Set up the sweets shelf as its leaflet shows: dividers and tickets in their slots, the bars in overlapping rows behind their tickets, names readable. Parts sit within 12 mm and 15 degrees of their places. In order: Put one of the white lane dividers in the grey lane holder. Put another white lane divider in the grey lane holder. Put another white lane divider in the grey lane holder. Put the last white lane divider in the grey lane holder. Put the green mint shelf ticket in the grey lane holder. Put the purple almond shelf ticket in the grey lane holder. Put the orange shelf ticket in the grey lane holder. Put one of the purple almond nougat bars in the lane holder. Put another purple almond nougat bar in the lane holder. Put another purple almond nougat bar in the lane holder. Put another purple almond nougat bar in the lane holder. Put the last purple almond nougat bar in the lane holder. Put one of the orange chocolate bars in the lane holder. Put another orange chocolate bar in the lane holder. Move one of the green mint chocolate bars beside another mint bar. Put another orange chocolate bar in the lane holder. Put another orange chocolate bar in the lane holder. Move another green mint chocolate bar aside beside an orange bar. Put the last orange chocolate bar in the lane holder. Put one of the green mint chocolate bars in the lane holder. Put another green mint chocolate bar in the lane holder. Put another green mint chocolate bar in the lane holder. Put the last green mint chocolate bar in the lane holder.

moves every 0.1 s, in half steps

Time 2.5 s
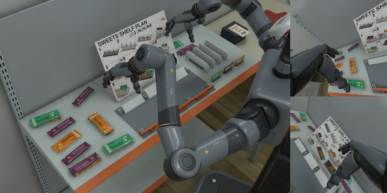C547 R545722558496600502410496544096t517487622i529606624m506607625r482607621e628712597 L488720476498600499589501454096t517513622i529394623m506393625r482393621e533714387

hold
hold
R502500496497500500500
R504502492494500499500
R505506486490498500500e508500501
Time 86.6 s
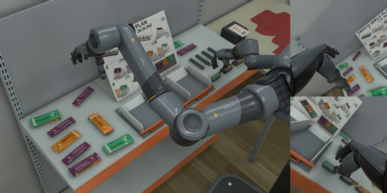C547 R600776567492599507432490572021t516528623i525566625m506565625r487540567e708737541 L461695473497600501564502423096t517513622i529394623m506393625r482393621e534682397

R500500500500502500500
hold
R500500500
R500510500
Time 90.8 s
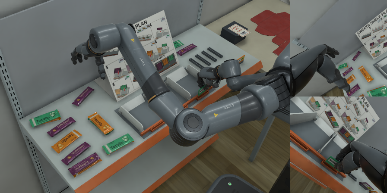C547 R578778535503599512431493572000t517539623i524554624m506553624r487542557e676750536 L461695473497600501564502423096t517513622i529394623m506393625r482393621e534682397

R504510498504496503500
R506510499
R504508500503498501500
R502508499
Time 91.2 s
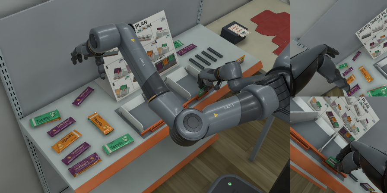C547 R579780535501599514430491571000t517539623i524554624m506553624r487542557e678749536 L461695473497600501564502423096t517513622i529394623m506393625r482393621e534682397

R500512500500500500500
R500512500
R498508496
R496506496499500503500
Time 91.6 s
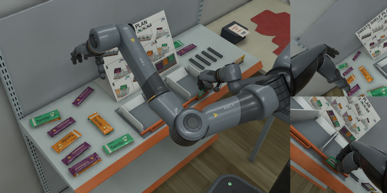C547 R579782535501599514430490571000t516539623i524554624m506553624r487542557e678749536 L461696473497600501564502423096t517513622i529394623m506393625r482393621e534682397

R496510497496500504500
R502514499494500505500
R499498498502500499500
R496496497
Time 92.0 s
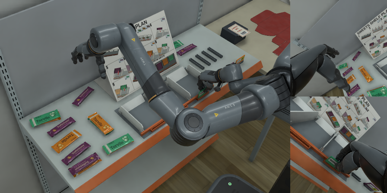C547 R579782535499599513430490571000t516539623i524554624m506554624r487542557e679749536 L461695473497600501564502423096t517513622i529394623m506393625r482393621e534682397

hold
hold
hold
hold
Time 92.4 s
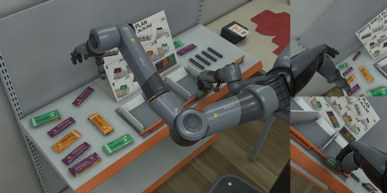C547 R578782535500599514430490571000t516539623i524554624m506554624r487542557e679749536 L461696473497600501564502423096t517513622i529394623m506393625r482393621e534682397

R500492500
R500486500
R500488500
hold
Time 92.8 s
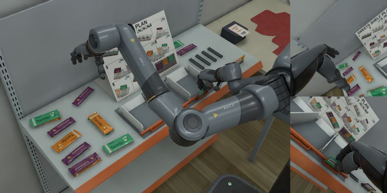C547 R578780535500599514430490571000t516539623i524554624m506554624r487542557e678750536 L461696473497600501564502423096t517513622i529394623m506393625r482393621e534682396

hold
hold
hold
R500502500501500497500
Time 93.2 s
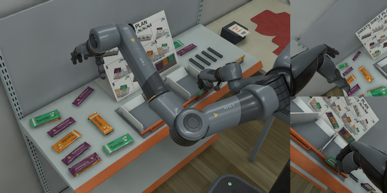C547 R579780535500599514430490571000t516539623i524554624m506554624r487542557e678750536 L461695473497600501564502423096t517513622i529394623m506393625r482393621e534682396

R501504502503500496500
R501506502
R503510501
R499510498
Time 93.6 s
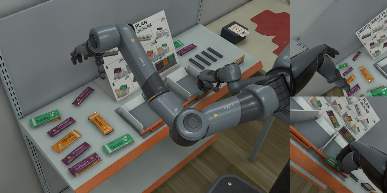C547 R579782535501599515430490571000t516539623i524554624m506554624r487542557e678750536 L461695473497600501564502423096t517513622i529394623m506393625r482393621e534682397

R496508497
R496508497497498504500
R502510499495498507500
R500500500501500497500
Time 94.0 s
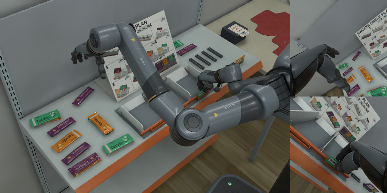C547 R579782535499599514430489570000t516539623i524554624m506554624r487542557e680749536 L461695473497600501564502423096t517513622i529394623m506393625r482393621e534682397

hold
hold
hold
hold
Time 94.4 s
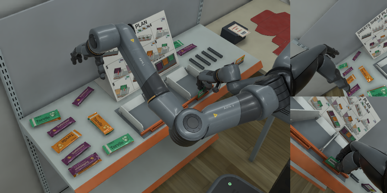C547 R578782535501599515430490570000t516539623i524554624m506554624r487542557e678750535 L461696473497600501564502423096t517513622i529394623m506393625r482393621e534682397

hold
R500494500
R498486501
R498488501
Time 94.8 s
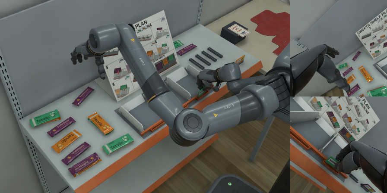C547 R578781535501599515430490570000t516539623i524554624m506554624r487542557e678750535 L461696473497600501564502423096t517513622i529394623m506393625r482393621e534682396

hold
hold
hold
hold
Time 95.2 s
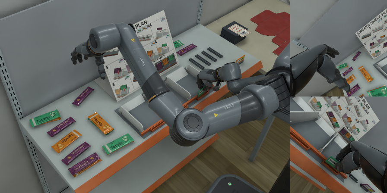C547 R578780535501599515430490570000t516539623i524554624m506554624r487542557e677750535 L461695473497600501564502423096t517513622i529394623m506393625r482393621e534682396

R502502499501502502500
R504504500
R504506500501502502500
R502508499
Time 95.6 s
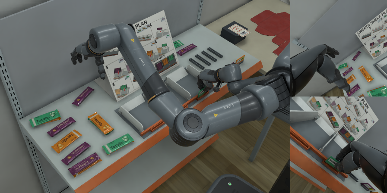C547 R579781535500599516431489571000t516539623i524554624m506554624r487542557e678750535 L461695473497600501564502423096t517513622i529394623m506393625r482393621e534682397

R500508500
R497508499
R495506498
R497508499497500504500
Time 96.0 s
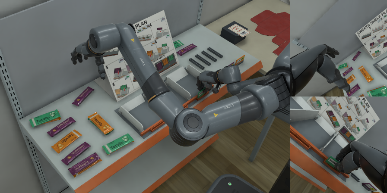C547 R578782535500599516431489571000t516539623i524554624m506554624r487542557e678750535 L461695473497600501564502423096t517513622i529394623m506393625r482393621e534682397

R503510501495500507500
R506512504491500509500
R506510504491500509500
R505508502493500508500
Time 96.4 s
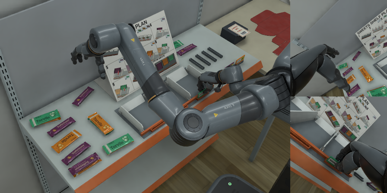C547 R579785535494599510431489572000t516539623i524554624m506553624r487542557e683749535 L461695473497600501564502423096t517513622i529394623m506393625r482393621e534682397

hold
R502502499499500503500
hold
hold
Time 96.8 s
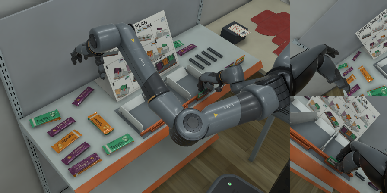C547 R579786535492599509432488572000t516539623i524554624m506553624r487542557e684749535 L461696473497600501564502423096t517513622i529394623m506393625r482393621e534682397

Rt503514495i499491496m500493497
R501498502t501503499i500498499m500498499
Rt500499500i500501500m500501500
Rt500499500i500501500m500502500
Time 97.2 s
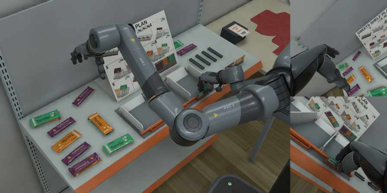C547 R579785535492599509432488572002t516537623i524555624m506555624r487542557e684749535 L461696473497600501564502423096t517513622i529394623m506393625r482393621e534682397

Rt500499500i500502500m500502500
Rt500498500i500502500m500502500
Rt500493500i501507500m500507500r500499502
Rt500492500i501508500m500509500r500499505
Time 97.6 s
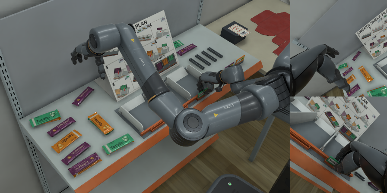C547 R579785535492599509432488572011t516533623i525560624m506560624r487541558e684749535 L461695473497600501564502423096t517513622i529394623m506393625r482393621e534682397

Rr500498506
Ri500504500r500499506
R500492500r500500505 L509500500
R501474497 L524500499
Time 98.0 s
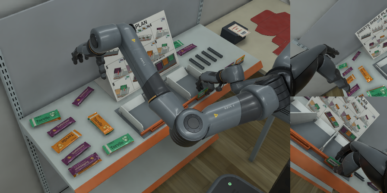C547 R579784535492599509432488572021t516528623i525565624m506565624r487540566e684749535 L462696473497600501564502423096t517513622i529394623m506393625r482393621e534682396

R501456497e492500506 L534500497
R501446497e488500508 L536498496
R501446497 L525496496
R498456501 L511500499
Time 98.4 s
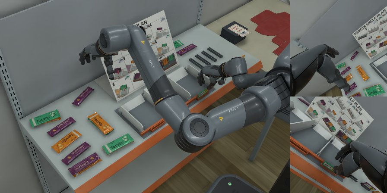C547 R579773535491599509432488572021t516528623i525566624m506565624r487541566e682749536 L469695472497600501564502423096t517513622i529394623m506393625r482393621e537681391

R496470502
hold
hold
L502498499
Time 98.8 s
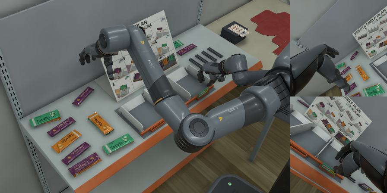C547 R579770535492599509432488572021t516528623i525566624m506565624r487541566e681749536 L468696473497600501564502423096t517513622i529394623m506393625r482393621e537681391

hold
hold
hold
B500500503
B501500509
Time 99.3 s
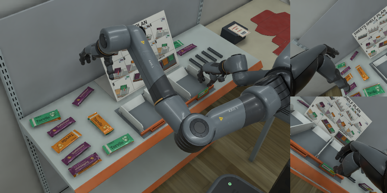C547 R579770535492599509432488572021t516528623i525566624m506565624r487541566e681749536 L468695472497600501564502423096t517513622i529394623m506393625r482393621e537681391

B502500517
B502500525
B502500531
L500500496 B503500538
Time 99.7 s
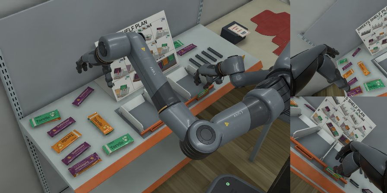C547 R573770530491599508427488567021t516528623i525566624m506565624r487541566e675749538 L467695460497600500569502428096t517513622i529394623m506393625r482393621e542681383

B504500544
R499500498 B504500549
B504500554
B505500560
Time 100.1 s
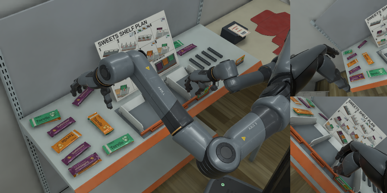C547 R563771521490599507419488557021t516528623i525566624m506565624r487541566e661749542 L467695438497600500578502437096t517513622i529394623m506393625r482393621e553680369

R500498498500498500500 L501500498 B506500566
B506500570
L500500498 B506501573
B506501576
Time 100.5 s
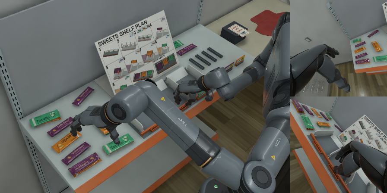C547 R550770503489599505409488539021t516528623i525566624m506565624r487541566e641749544 L473695402497600499589502454096t517513622i529394623m506393625r482393621e571680352

B506501579
B506501581
B506501583
B507501583
